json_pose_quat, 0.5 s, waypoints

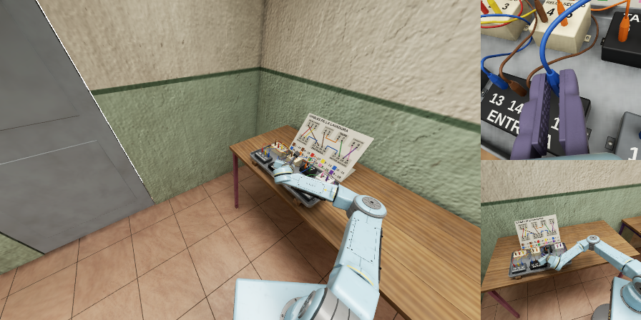R 725 -57 137, 85 -41 -34, -43 -90 0, 9. Base. Camera 25 190 745, 76 5 -65, 6 -100 0
{"arm": {"position": [0.725, -0.057, 0.137], "rotation": [0.128, 0.797, -0.182, 0.561], "gripper": 0.009}, "base": [0.000, 0.000, 0.000]}

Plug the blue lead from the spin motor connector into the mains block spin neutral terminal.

{"arm": {"position": [0.726, -0.053, 0.107], "rotation": [0.129, 0.796, -0.182, 0.563], "gripper": 0.000}}
